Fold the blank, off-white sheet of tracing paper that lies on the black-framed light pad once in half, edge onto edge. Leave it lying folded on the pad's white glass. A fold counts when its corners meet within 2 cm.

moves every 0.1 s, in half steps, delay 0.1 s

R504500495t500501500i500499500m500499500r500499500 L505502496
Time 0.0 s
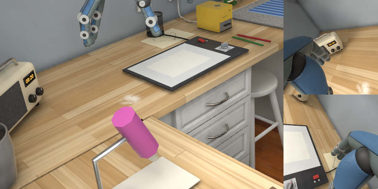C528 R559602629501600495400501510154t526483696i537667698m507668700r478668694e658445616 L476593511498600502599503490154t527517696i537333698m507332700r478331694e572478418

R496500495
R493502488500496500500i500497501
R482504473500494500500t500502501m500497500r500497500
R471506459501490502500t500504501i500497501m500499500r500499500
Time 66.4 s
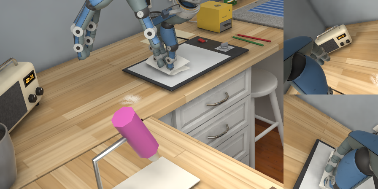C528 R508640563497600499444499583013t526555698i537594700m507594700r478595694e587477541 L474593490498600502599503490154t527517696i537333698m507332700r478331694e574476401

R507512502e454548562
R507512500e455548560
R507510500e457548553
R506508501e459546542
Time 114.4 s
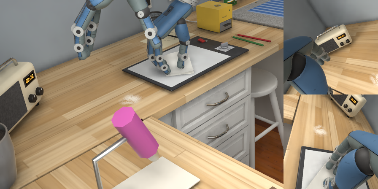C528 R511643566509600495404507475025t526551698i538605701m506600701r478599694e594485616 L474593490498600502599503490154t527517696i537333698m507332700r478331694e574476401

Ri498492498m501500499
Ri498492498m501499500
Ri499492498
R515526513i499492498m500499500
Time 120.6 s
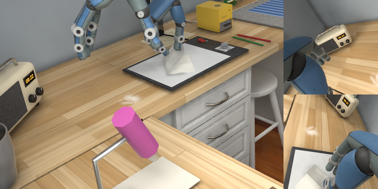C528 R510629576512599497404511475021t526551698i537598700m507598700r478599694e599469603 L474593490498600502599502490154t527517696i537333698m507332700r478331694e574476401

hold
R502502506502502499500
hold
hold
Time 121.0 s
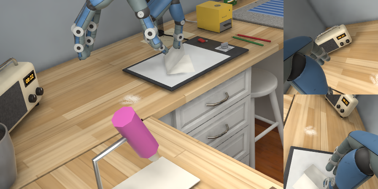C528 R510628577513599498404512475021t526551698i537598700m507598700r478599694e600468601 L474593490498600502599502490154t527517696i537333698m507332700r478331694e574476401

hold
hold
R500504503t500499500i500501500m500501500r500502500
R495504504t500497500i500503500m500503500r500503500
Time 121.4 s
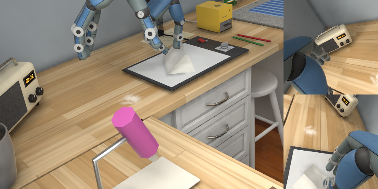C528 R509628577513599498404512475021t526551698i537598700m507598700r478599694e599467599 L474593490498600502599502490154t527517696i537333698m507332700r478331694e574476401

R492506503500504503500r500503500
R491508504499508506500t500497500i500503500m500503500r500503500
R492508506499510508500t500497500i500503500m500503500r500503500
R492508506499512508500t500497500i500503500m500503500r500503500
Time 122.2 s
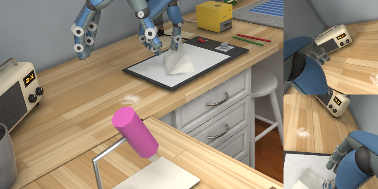C528 R506630578506600496401505484036t526544698i537606700m507606700r478607694e600472610 L474593490498600502599503490154t527517696i537333698m507332700r478331694e574476401

R500522507497518512500t501496500i500504500m500504500r500504500
R499526508497516512500t500497500
R502526506497512510500t500497500i500503500m500503500r500503500
R505524506498510507500t500497500i500503500m500503500r500503500
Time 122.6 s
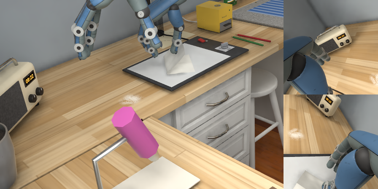C528 R504633579498600495400497495045t526540698i537610700m507610700r478611694e602483625 L474593490498600502599503490154t527517696i537333698m507332700r478331694e574476401

R510522503498506504500
R516522501
R518520501
R518520501
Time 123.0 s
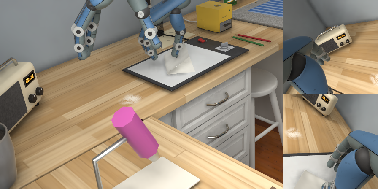C528 R505636579496600494400496498049t526538698i537612700m507613700r478614694e602487629 L474593490498600502599503490154t527517696i537333698m507332700r478331694e574476401

R520520503
R518520501
R518518501
R518518501
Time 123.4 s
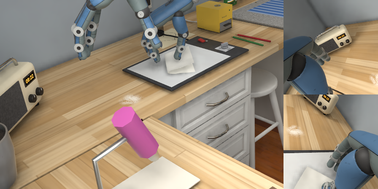C528 R508639579495600494400495498049t526538698i537612700m507613700r478614694e602491632 L474593490498600502599502490154t527517696i537333698m507332700r478331694e574476401

R516516501
R513516500
R511514502
R511512502
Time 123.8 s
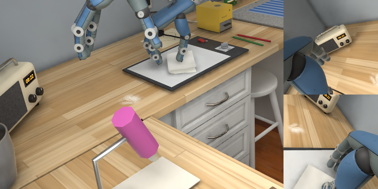C528 R509641579496600494400495498049t526538698i537612700m507613700r478614694e602493634 L474593490498600502599502490154t527517696i537333698m507332700r478331694e574476401

R510510500
R508508501
hold
R507506502
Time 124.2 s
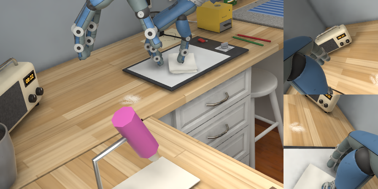C528 R510642579496600494400496498049t526538698i537612700m507613700r478614694e602494635 L474593490498600502599502490154t527517696i537333698m507332700r478331694e574476401

R506506501
hold
hold
hold
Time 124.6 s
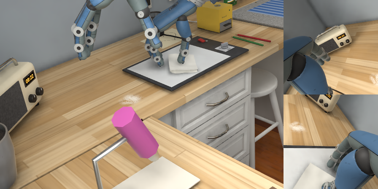C528 R510642579496600494400496498049t526538698i537612700m507613700r478614694e602495635 L474593490498600502599502490154t527517696i537333698m507332700r478331694e574476401

R506496501503504500500
R504492502506506501500
R504486502
R503484500503504500500
R504484499
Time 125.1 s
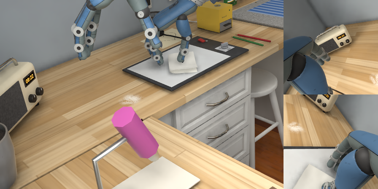C528 R510641579495600496400495500049t526538698i537612700m507613700r478614694e602494634 L474593490498600502599502490154t527517696i537333698m507332700r478331694e574476401

R504486499501502502500
R507488500
R510488500501500502500r500499500e471506472
R516490501501500502500e473506475
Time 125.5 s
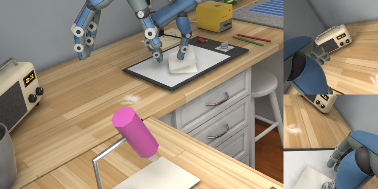C528 R510638579494600496400494501049t526538698i537612700m507613700r478614694e603492634 L474593490498600502599502490154t527517696i537333698m507332700r478331694e574476401

R517492502i500499500m500499500e476508478
R521498501500500503500e475514484
R521502501500500503500t500501500i501500500r500498500e475520487
R523508500501500504500i500499500r500499500
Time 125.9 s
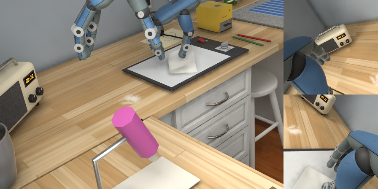C528 R512637579492600496400492501048t526537698i537612700m507612700r478612694e605491636 L474593490498600502599502490154t527517696i537333698m507332700r478331694e574476401

R521510501501500504500
R518514501501500504500
R514514502499500506500t500501500m500499500r500498500
R508516501501500504500r500501500
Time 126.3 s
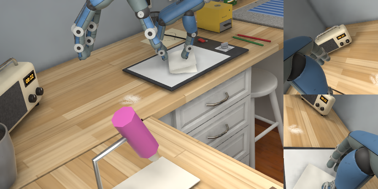C528 R514638579489599496401489501047t527538698i537611700m507612700r478611694e606494638 L474593490498600502599502490154t527517696i537333698m507332700r478331694e574476401

R508518501501500504500r500501500
R507516500r500501500
R507514500
R506512498
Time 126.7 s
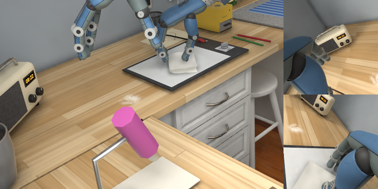C528 R515640579487599496401487501046t527539698i537611700m507611700r478612694e607498641 L474593490498600502599502490154t527517696i537333698m507332700r478331694e574476401

R504512499
R503510500
R503508500
R503506500
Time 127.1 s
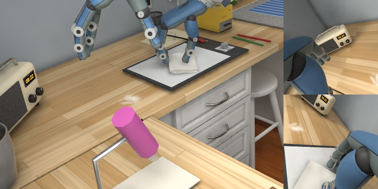C528 R515642579487599496401487501046t527539698i537611700m507611700r478612694e606500642 L474593490498600502599502490154t526517696i537333698m507332700r478331694e574476401

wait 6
R504500499
hold
hold
R504502499
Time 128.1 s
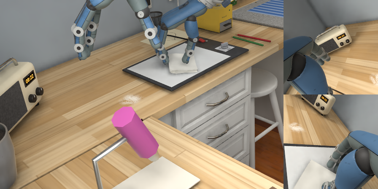C528 R515642579487599496401487501046t527539698i537611700m507611700r478612694e606500642 L474593490498600502599502490154t527517696i537333698m507332700r478331694e574476401

R504504499
R504506499500502500500i500499500r500499500
R504506499
R504506499t500501500m500499500
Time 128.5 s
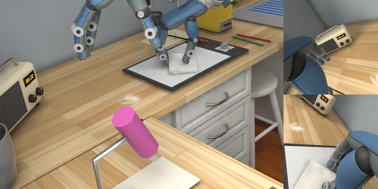C528 R515642579487599496401487501046t527539698i537611700m507611700r478611694e606501642 L474593490498600502599502490154t527517696i537333698m507332700r478331694e574476401

R504506499
R504506499500500497500
hold
R503504500500500497500i500499500r500499500
R504504502500500497500
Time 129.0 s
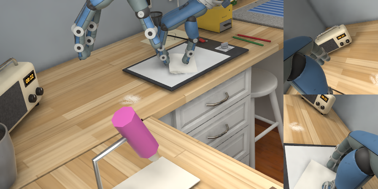C528 R515642579488599496401488501044t526540698i537610700m507610700r478611694e605500641 L475593490498600502599503490154t527517696i537333698m507332700r478331694e574476401

R503502500502500496500
R503502500501500494500
R503502500501500494500
R503502500501500494500
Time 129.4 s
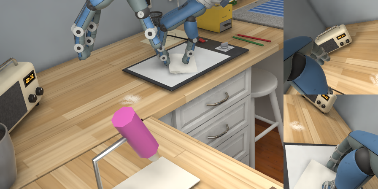C528 R515643579491599496400491501043t526541698i537609700m507610700r478610694e604498639 L474593490498600502599502490154t527517696i537333698m507332700r478331694e574476401

R502502499501500494500
R502502499
R502502499502500496500t500501500m500499500
R503504500t500501500
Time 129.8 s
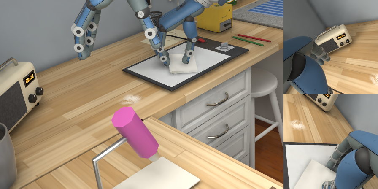C528 R515643579493600496400493501043t526540698i537609700m507610700r478610694e604497637 L474593490498600502599502490154t527517696i537333698m507332700r478331694e574476401

Rt500503500i500499500r500494500
R501504502t500507498i500496499m500498499
Rt501511498i500494499m500496499
R501504502t501511498i500494499m500496499r500498500
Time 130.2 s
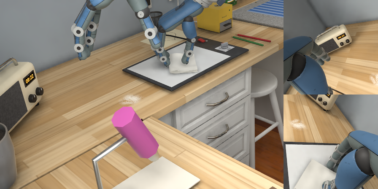C528 R515643579494600496400495501039t527543698i537608699m507609700r478606694e603496636 L474593490498600502599502490154t527517696i537333698m507332700r478331694e574476401

Ri500496499
R502504499t500505499i500497500m500497500r500498500
R502504499r500497500
Rt499490502i500504502m500501501r500503500
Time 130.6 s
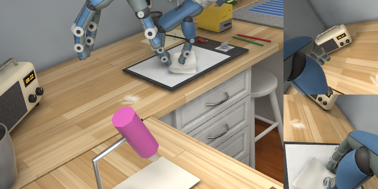C528 R515643579494600496400494501023t528554696i537601698m507604699r478603694e603496636 L474593490498600502599502490154t527517696i537333698m507332700r478331694e574476401

R501506502t499490502i500504501m500501500r500503500
Rt499491502m500501501
R503506500i501500500
Ri500499500
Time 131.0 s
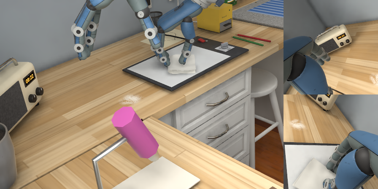C528 R514643579494600496400494501031t527548697i537605700m507605700r478605694e602496636 L474593490498600502599502490154t527517696i537333698m507332700r478331694e574476401

R503504500500500503500t500499501r500495500
Rt500505499i500497499m500498499
Rt501510498i500494499m500496499r500495500
Rt501511497
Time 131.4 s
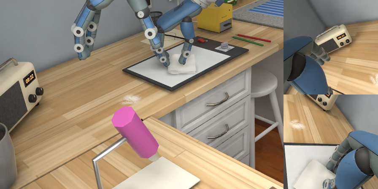C528 R514643579494600496400494501031t527548697i537604699m507605700r478602694e603497636 L474593490498600502599502490154t527517696i537333698m507332700r478331694e574476401

R503502500i500496499m500497499
Rt500506499i500498499m500497499r500499500
R502500499r500498500
R502502499t500503500
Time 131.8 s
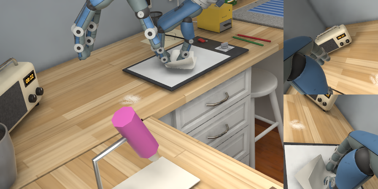C528 R514643579493600496400493501019t527555696i537599698m507602699r478600694e603497637 L474593491498600502599502490154t527517696i537333698m507332700r478331694e574476401

Rt500503500i500498500m500498500
R503504500t500501500i500499500r500499500
R503504500t500499500i500500501r500499500
Rt500499501r500498500
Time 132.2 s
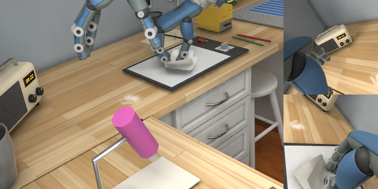C528 R513643579493600496400493501017t527556696i537598698m507600699r478598694e603497637 L474593490498600502599502490154t527517696i537333698m507332700r478331694e574476401

Rt500498501i500501501
Rt500497501
Rr500499500
Rr500499500
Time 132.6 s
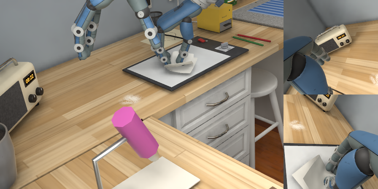C528 R513643579493600496400493501018t527555697i537599699m507599699r478595694e603497637 L474593490498600502599502490154t527517696i537333698m507332700r478331694e574476401

Rt500497501
hold
Ri500501500
hold
Rt500497501m500500501
R506504501
Rt500496501
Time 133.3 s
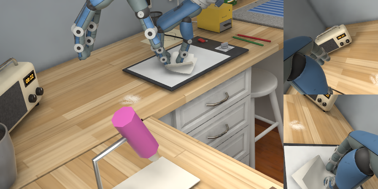C528 R513643579493600496400493501019t527555697i537599699m507599699r478595694e603497637 L474593490498600502599502490154t527517696i537333698m507332700r478331694e574476401

R506500501r500499500
R506498501
R504492499t499497501
R503486500
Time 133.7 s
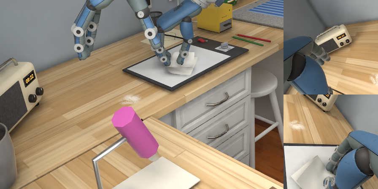C528 R513643579493600496400493501022t527552698i537599699m507599700r478594694e603497637 L474593490498600502599502490154t527517696i537333698m507332700r478331694e574476401

R500480500t500499500r500502500
R500476500t500497500i500502501m500503500r500507500
R497472500t500496500i500504501m500504500r500509500
R496468501t500496500r500508500
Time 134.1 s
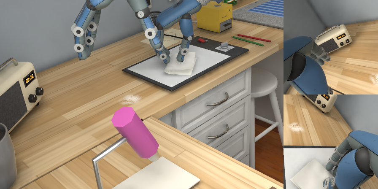C528 R513640579493600496400493501025t526550698i537601700m507601700r478598693e604495637 L474593490498600502599502490154t527517696i537333698m507332700r478331694e574476401

R494464502t500497500i500503500m500503500r500505500
R494464502t500497500i500502500m500502500r500503500
R493462500r500502500e469472446
R493464500t500498500i500502500m500502500r500502500
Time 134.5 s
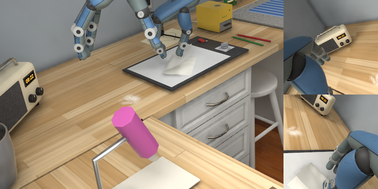C528 R511634579493600495400493501033t526546698i537604700m507604700r478605694e606490635 L474593490498600502599502490154t527517696i537333698m507332700r478331694e574476401

R492464499
R492468499t500498500i500502500m500502500r500502500
R493470500r500501500
R494474499t500498500m500501500r500501500
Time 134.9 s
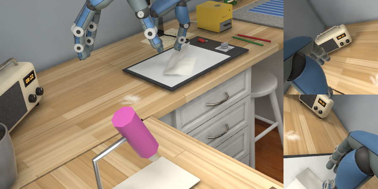C528 R509628579493600496400493501036t526544698i537606700m507606700r478607694e607484632 L474593490498600502599502490154t527517696i537333698m507332700r478331694e574476401

R497476500r500501500
R497478500i500501500m500501500
R500482500
R501484502
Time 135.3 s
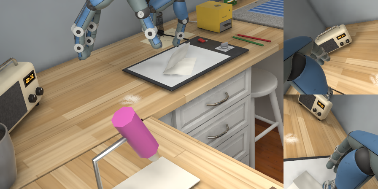C528 R508624579493600496400493501039t526543698i537607700m507607700r478608694e609481630 L474593490498600502599502490154t527517696i537333698m507332700r478331694e574476401

R503490500
R504494502
hold
hold
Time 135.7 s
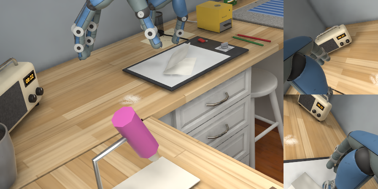C528 R508622579493600496400493501039t526543698i537608700m507608700r478608694e610478629 L474593490498600502599502490154t527517696i537333698m507332700r478331694e574476401

hold
R507510500500502497500t501501500i500498500m500499500r500498500
R510516500501504494500t501505499i500496499m500498499r500497500
R512524499501508492500t500503500m500497500
R513528500501514492500t501506499i500496499m500498499r500497500
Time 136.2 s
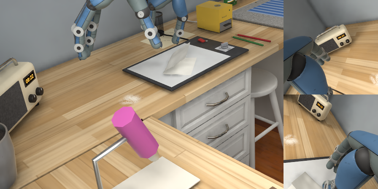C528 R508623579495600496400495501035t527545698i537605700m507606699r478606694e608478627 L474593490498600502599503490154t527517696i537333698m507332700r478331694e574476401

R513530500501518492500t500501500i500499500m500497500e431510427
R514530502501522492500t500504499i500498499m500498499e430510425
R514528502500526490500t500499501i500500501m500498501e432512424
R514528505501528492500t500503500i500499500m501500500r500501500e431516427
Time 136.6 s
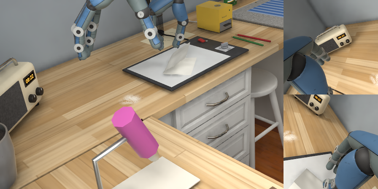C528 R510627579499600496401499511028t527549697i537602699m507603699r478604694e604477622 L474593490498600502599502490154t527517696i537333698m507332700r478331694e574476401

R514528505501528492500t500497501i500501501m500500501e435522434
R512528503501524494500t500497500i500502500m500501500e437526440
R510526503502518496500r500501500e441532452
R510524503502512499500t500497500i500502500m500502500r500501500e445534461
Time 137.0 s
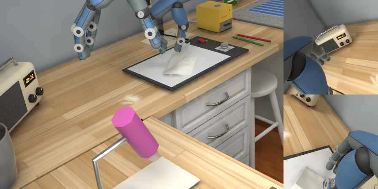C528 R512631579502600495403503525031t527546698i537604700m507604700r478605694e600478617 L474593490498600502599503490154t527517696i537333698m507332700r478331694e574476401

R508524501e450538470
R508524501t500498500i500502500m500502500r500502500
R509522498
R508520501t500498500i500502500m500502500r500502500
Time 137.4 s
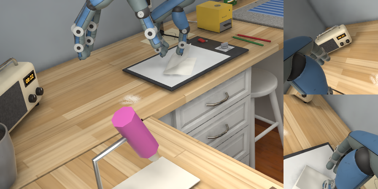C528 R512634579502600495404503529035t526544698i537605700m507605700r478606694e598480616 L474593490498600502599503490154t527517696i537333698m507332700r478331694e574476401

R507518500
R508518501t500498500i500501500m500502500r500502500
R507518500i500501500r500501500
R507518500i500502500r500501500
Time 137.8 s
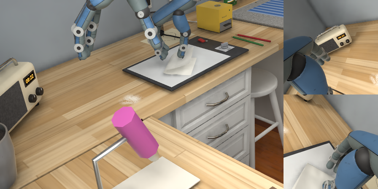C528 R512637579502600496404503529039t526542698i537607700m507608700r478608694e597482617 L474593490498600502599503490154t527517696i537333698m507332700r478331694e574476401

R509518498t500499500m500501500r500501500
R509516498t500499500
R508514501501502502500r500501500
R508512501t500498500i500501500m500501500r500501500
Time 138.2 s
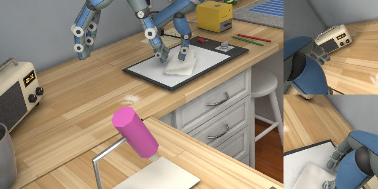C528 R513639579502600496404503529041t526542698i537609700m507609700r478609694e596484618 L474593490498600502599503490154t527517696i537333698m507332700r478331694e574476401

R508512501
R507512500m500501500r500501500
R507510500
R507508500501500502500
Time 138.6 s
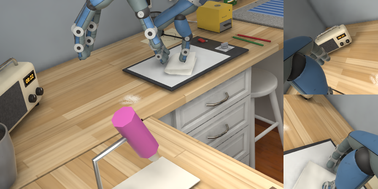C528 R513641579501600496405502530044t526540698i537610700m507610700r478610694e595486619 L474593490498600502599503490154t527517696i537333698m507332700r478331694e574476401

R507508500
R508508501i500501500m500501500r500501500
R507508502
R506508501
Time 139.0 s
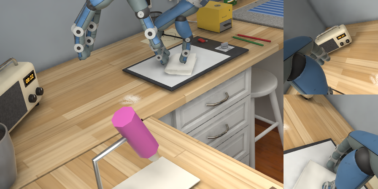C528 R513642579500600496404501529044t526540698i537610700m507610700r478611694e595487619 L474593490498600502599502490154t527517696i537333698m507332700r478331694e574476401

hold
hold
hold
hold
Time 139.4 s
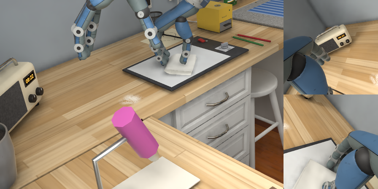C528 R513642579500600496404501529045t526540698i537611700m507611700r478612694e595487620 L474593490498600502599502490154t527517696i537333698m507332700r478331694e574476401

R506498501i500499500m500499500r500499500
R506496501r500497500
R503490500t501503500i500498500m500498500r500493500
R503488500t501501501r500499500
R502486499t501504499i500497499m500498499r500496500
